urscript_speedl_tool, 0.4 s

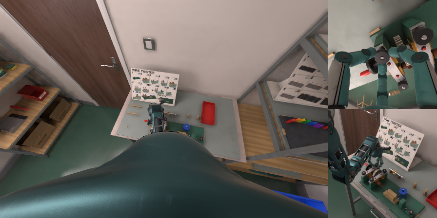R -68 787 379, 0 100 0, 32 0 -95, 27, tips 0 -22 152, 19 11 152, -19 11 152. Base. Camera 912, 0 87 50, 100 0 0

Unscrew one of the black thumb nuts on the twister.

speedl(in_tool([0.000, 0.000, 0.000, 0.00, 0.00, 0.00]), a=5)
rq_move(255)
set_thumb([0.000, 0.058, -0.033])
set_index([-0.067, -0.038, -0.050])
set_middle([0.068, -0.037, -0.050])
set_base([0.000, 0.000, 0.000])
